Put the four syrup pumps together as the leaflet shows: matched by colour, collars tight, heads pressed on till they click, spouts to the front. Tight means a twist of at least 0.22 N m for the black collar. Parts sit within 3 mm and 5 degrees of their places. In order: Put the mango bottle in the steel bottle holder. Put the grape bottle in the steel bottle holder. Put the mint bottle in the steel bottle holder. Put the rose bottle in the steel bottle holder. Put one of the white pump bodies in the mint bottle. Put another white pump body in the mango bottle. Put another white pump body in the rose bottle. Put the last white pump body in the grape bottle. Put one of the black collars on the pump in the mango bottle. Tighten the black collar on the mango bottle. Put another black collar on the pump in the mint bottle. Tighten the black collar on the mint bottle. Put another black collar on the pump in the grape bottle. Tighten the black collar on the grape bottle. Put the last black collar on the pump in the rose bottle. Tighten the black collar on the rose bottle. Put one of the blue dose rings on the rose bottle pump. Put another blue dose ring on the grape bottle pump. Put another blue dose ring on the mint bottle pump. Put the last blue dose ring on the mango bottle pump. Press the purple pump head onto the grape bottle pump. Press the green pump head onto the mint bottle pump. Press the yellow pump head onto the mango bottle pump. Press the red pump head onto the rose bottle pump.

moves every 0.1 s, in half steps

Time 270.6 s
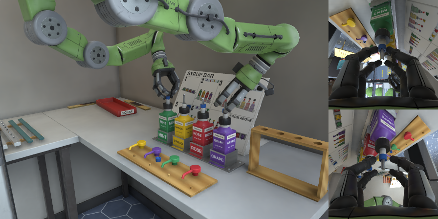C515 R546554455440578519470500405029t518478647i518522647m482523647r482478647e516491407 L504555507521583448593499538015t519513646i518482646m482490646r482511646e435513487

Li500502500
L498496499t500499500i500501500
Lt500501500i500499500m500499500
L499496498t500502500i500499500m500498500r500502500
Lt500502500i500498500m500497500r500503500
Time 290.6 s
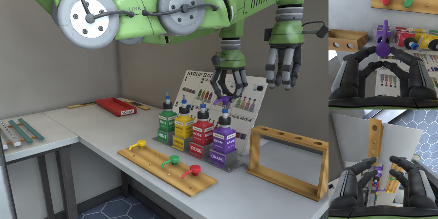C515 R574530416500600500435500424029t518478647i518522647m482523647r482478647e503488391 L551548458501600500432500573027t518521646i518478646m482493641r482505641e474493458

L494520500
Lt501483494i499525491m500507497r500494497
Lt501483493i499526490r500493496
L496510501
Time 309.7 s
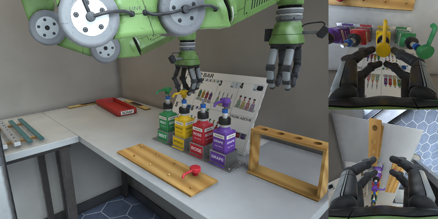C515 R574530416500600500435500424029t518478647i518522647m482523647r482478647e503488391 L521549495500600500434500575034t518525647i518474646m482490642r482510642e449507472

Lt500506500i500494500m500483504r500518504
Lt501502500i500498500m500486503r500514503
L498494501m500492502r500508502
L498476501r500504501
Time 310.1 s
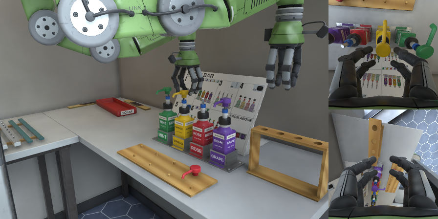C515 R574530416500600500435500424029t518478647i518522647m482523647r482478647e503488391 L521549495500600500434500575045t519530647i518469646m482473646r482527646e449507472

L495460494
L493458473m500499500
L491468445r500501500
L489488411499504502500m500499500
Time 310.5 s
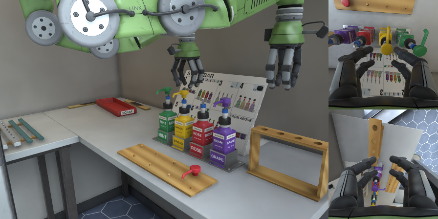C515 R574530416500600500435500424029t518478647i518522647m482523647r482478647e503488391 L520541489501600500434500575044t519530647i518469646m482471646r482529646e449503469

L488506386499506502500
L490524378500506500500
L496542380500504500500
L507552385
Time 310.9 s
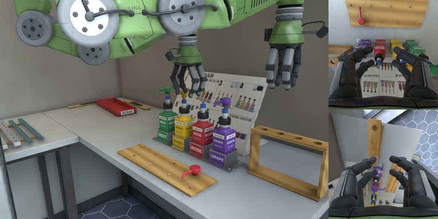C515 R574530415500600500435500424029t518478647i518522647m482523647r482478647e503488391 L519546463500600501437499578044t519530647i518469646m482470646r482530646e445509459

L516560390498502499500
L520574402
L520590416
L514604439
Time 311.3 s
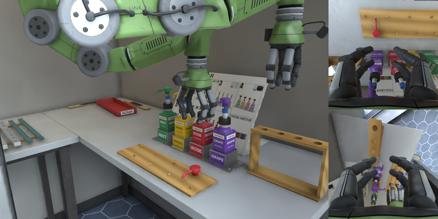C515 R574530416500600500435500424029t518478647i518522647m482523647r482478647e504488391 L523562442499600501438498578044t519530647i518470646m482470646r482530646e448516451

L507612460
L504600480
L500582494
L498554499
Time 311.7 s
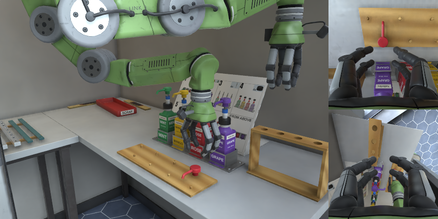C515 R574530416500600500435500424029t518478647i518522647m482523647r482478647e503488391 L525584435499600501438499578044t519530647i518470646m482470646r482530646e449519449

L498532501
L499516502
hold
L497502503
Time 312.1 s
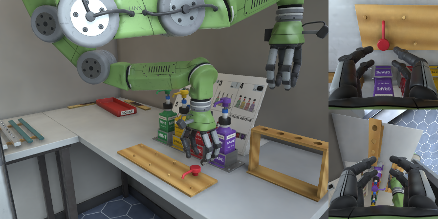C515 R574530416500600500435500424029t518478647i518522647m482523647r482478647e503488391 L525589435500600501438500578044t519530647i518470646m482470646r482530646e448520449

Le506480500
hold
Le508478500
hold
L498498499
L498500499
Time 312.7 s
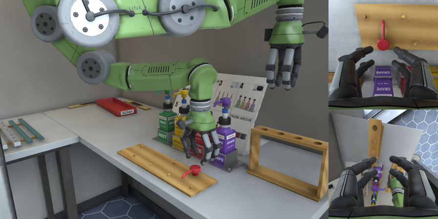C515 R574530416500600500435500424029t518478647i518522647m482523647r482478647e504488391 L525589436500600500438500578044t519530647i518470646m482470646r482530646e448520449

L496514499500498500500
L496530501499496502500
L496534501
L498530501
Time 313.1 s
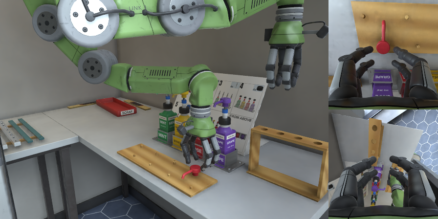C515 R574530416500600500435500424029t518478647i518522647m482523647r482478647e503488391 L524594436499600500436499577044t519530647i518470646m482470646r482530646e449520449

L498518501
hold
hold
hold
L498500499t500494500i500505500m500505500r500495500
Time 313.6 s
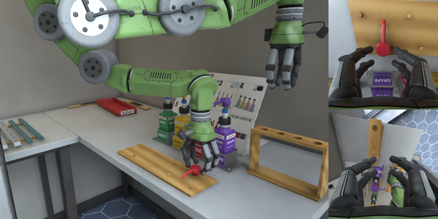C515 R574530416500600500435500424029t518478647i518522647m482523647r482478647e503488391 L524597436499600500436499577044t519530647i518470646m482470646r482530646e450520449

Lt500489500i500510500m500511500r500489500
L498500499t500489500i500511500m500511500r500489500
L498500501t500495500i500509500m500504500r500496500
L498502501t500501499i500499500m500504500r500496500
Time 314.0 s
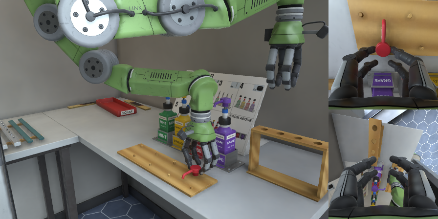C515 R574530416500600500435500424029t518478647i518522647m482523647r482478647e504488391 L525597436499600500436500577029t519522647i518477647m482480646r482520646e450520449

L496500501t500488495i500515495m500513495r500487495
L496480501t500477490i500529487m500528487r500472487
L498454501t500469486i500541478m500536479r500464479
L499422502m500525485r500475485
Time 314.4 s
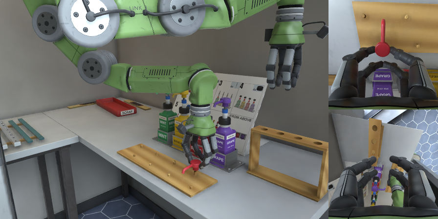C515 R574530416500600500435500424029t518478647i518522647m482523647r482478647e504488391 L524591436500600500436500577026t519519646i518477646m482495640r482505640e449520449

L498400501t500473487i500540479m500521488r500480488
L498382501t500475489i500537482m500518491r500482491
L499372504t499477490i500535484m500516492r500484492
L501370504t499479491i500533485m500514493r500486493
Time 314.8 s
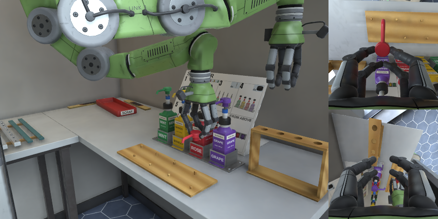C515 R574530416500600500435500424029t518478647i518522647m482523647r482478647e504488391 L525565436501600500436500577026t518519646i518477646m482495641r482505641e449517450

L502370507t500480492i500531487m500513494r500487494
L505370510t500481492i500530487m500511494r500488494
L508368515t500481493i500529488m500511495r500489495
L510374522t500482493i500528489m500510495r500490495
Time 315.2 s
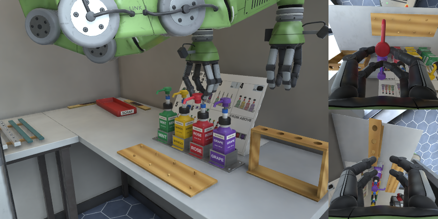C515 R574530416500600500435500424029t518478647i518522647m482523647r482478647e504488391 L526537439500600500436500577026t518520646i518477646m482495642r482506642e454505450

L512384531i500527489m500509495r500491495
L519414543t500483494i500526490m500508496r500492496
L527456558t500484494i500525490m500507496
L536500575500500500500i500525491m500507497r500493497
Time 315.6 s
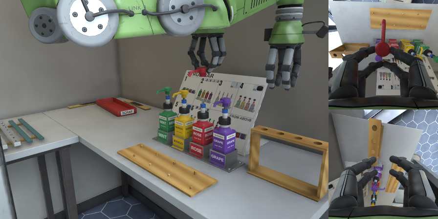C515 R574530415500600500435500424029t518478647i518522647m482523647r482478647e504488391 L532523449499600500436500577027t518520646i518477646m482494642r482506642e459488453

L543532588t500484494i500524491m500506497r500494497
L539552588
L529560579501502498500
L516560565t500485495i499523492r500495498
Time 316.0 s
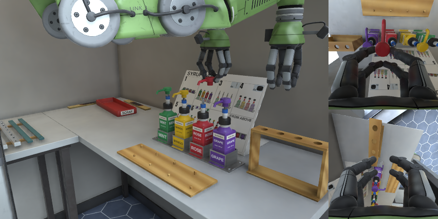C515 R574531416500600500435500424029t518478647i518522647m482523647r482478647e503488391 L541534467498600500437499578027t518520646i518477646m482494642r482506642e466493461

L511554549i499523492m500505498
L504540528i499523492
L499526512t500485495i499522492
L497514503t500486495i499521493m500504498r500496498
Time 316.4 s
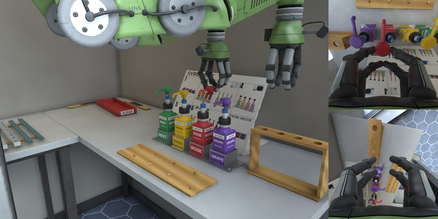C515 R574530416500600500435500424029t518478647i518522647m482523647r482478647e503488390 L542542472499600500437500578027t518520647i518477646m482494642r482506642e467497464

L496508501t500487495i499520493m500503498r500497498
Li499519494m500502499r500498499
Lt500488496i499519494
Li499519493
Lt500487496i499520493m500503499r500497499
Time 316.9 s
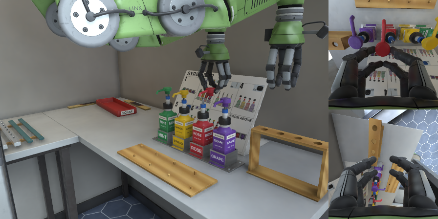C515 R574530416500600500435500424029t518478647i518522647m482523647r482478647e503488391 L542543473500600500437500578027t518520647i518477646m482493642r482507642e467498464

Li499520493
Li499519493
L488498505i499519493m500502499r500498499
L475500514500498500500t500488495i499518494
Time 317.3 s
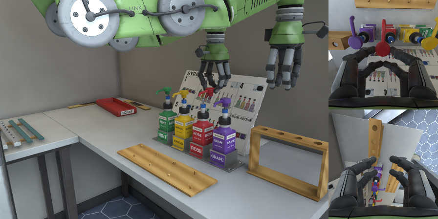C515 R574530416500600500435500424029t518478647i518522647m482523647r482478647e503488391 L541543473500600500437500578027t518520647i518477646m482493642r482507642e466498464

L467504520500496500500t500489496i499517495m500501500r500499500
L470510518500496500500i499516495
L480512513i498517494
L490514505t500488496i498518494m500502499
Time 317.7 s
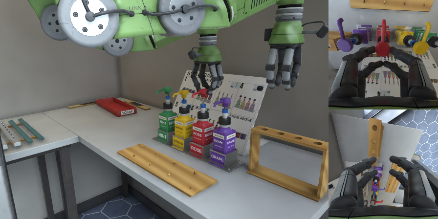C515 R574530416500600500435500424029t518478647i518522647m482523647r482478647e503488391 L536545476500600500435500576027t518520647i518477646m482493642r482507642e462502466

L496516501i498517494
L498516499t500489496i498517494m500501499
L496516499i498517494
L496520501i498517494
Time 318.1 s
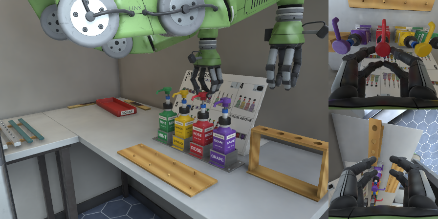C515 R574530415500600500435500424029t518478647i518522647m482523647r482478647e503488391 L536548476500600500435500576027t518521647i518478646m482493642r482507642e461503466

L496518501t500486495i498518494m500503499r500497498
Lt500484494i498521493m500507497r500494497
Lt500482494i498524492m500509496r500491496
Lt500481493i498525491m500509496r500491496
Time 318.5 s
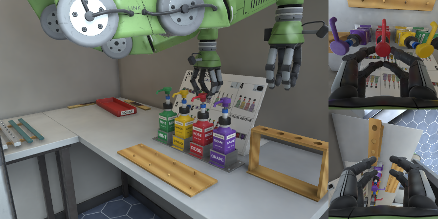C515 R574530416500600500435500424029t518478647i518522647m482523647r482478647e504488391 L536549476500600500435500576027t518521647i518478646m482494642r482506642e462504466

Li498525491
Lt500491497i499513496m500505498r500496498
L494506498t500501500i500501500m500500501r500501500
L494502498i500499500m500499500
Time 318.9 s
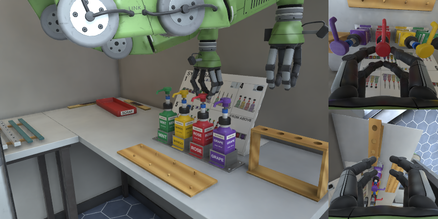C515 R574530416500600500435500424029t518478647i518522647m482523647r482478647e503488391 L536549476500600500435500576029t518522647i518477646m482493643r482507642e462504466

L496500501t500502500i500499500m500498500r500502500
L496498501t500502500i500498500m500498500r500502500
L496496501t500502500i500498500m500497500r500503500
Lt500508500i500491501m500485503r500515503
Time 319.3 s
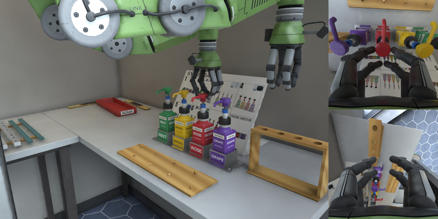C515 R574530416500600500435500424029t518478647i518522647m482523647r482478647e503488391 L536549476500600500435500576034t518524647i518474646m482491642r482510642e461504466

L496496499t500506499m500482503r500518503
Lt500504499i500494500m500483503r500517503
Lt500501500i500499500m500489502r500510502
Li500502500r500506501
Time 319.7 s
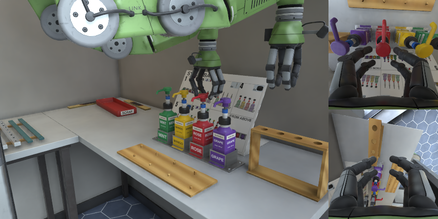C515 R574530416500600500435500424029t518478647i518522647m482523647r482478647e503488391 L536549476500600500435500576046t518530646i518468646m482472646r482527646e461504466

L498488501r500503501
L496468501i500502500
L487446500m500499500
L471432498
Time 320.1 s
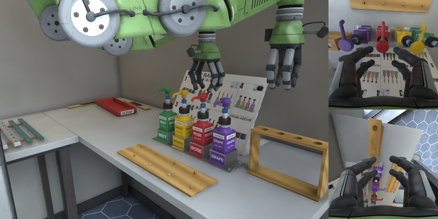C515 R574530416500600500435500424029t518478647i518522647m482523647r482478647e503488391 L535541476500600500435500576044t518530647i518470647m482471646r482530646e461501466

L458424494
L450422494
L452430494
L462448495
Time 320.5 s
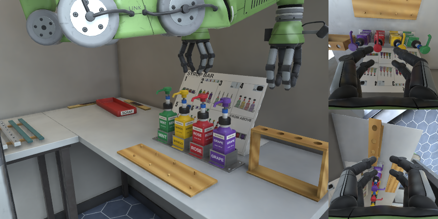C515 R574530416500600500435500424029t518478647i518522647m482523647r482478647e503488391 L525525475501600500435500576044t518530647i518470647m482470646r482530646e454493465

L476468497499500502500
hold
L498496501
hold
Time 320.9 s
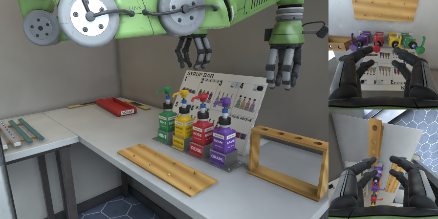C515 R574530416500600500435500424029t518478647i518522647m482523647r482478647e504488391 L524523475500600500435500576044t518530647i518470647m482470646r482530646e452489464

hold
hold
hold
hold
